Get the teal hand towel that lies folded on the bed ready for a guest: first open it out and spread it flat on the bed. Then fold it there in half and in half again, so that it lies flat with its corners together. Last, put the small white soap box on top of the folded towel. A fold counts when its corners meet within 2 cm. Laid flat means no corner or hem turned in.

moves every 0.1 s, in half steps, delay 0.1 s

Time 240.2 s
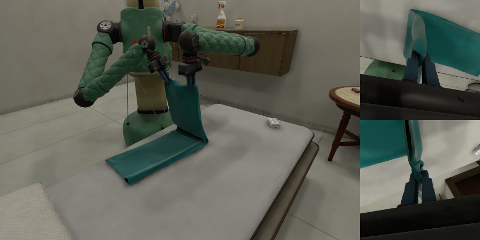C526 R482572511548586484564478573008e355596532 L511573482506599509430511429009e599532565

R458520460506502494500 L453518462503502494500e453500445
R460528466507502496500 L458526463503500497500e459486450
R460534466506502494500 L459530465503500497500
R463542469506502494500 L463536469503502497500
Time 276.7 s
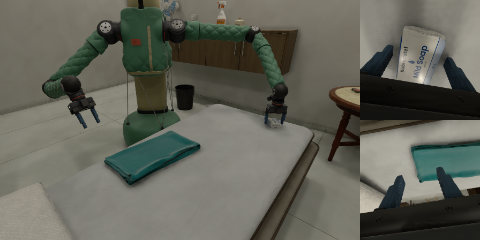C526 R391611467543584467560500580059e283594574 L649651542500600499600500497089e627521643

L500496500500500500496
L499496501500500500496
L499496501500500500496
L499496501500500500496
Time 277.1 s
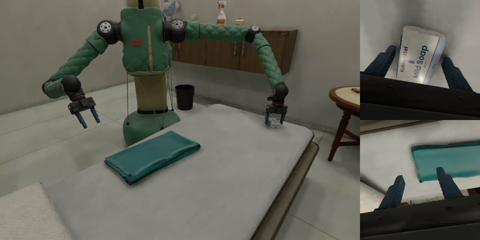C526 R391611467543584467560500580059e283594574 L649651542500600500600500497081e627521643

L499496501500500500496
L500496500500500500496
L500494500500500500496
L497494500500500500496
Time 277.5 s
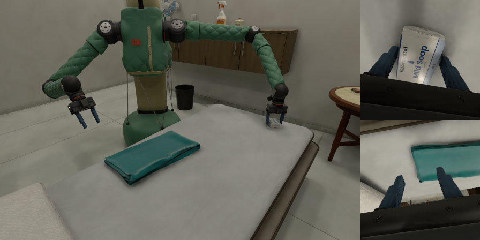C526 R391611467543584467560500580059e283594574 L649651542500600500600500497073e627521642

L499496501499500499496
L500496500499500499496
L499496501500500500496
L499496501500500500496
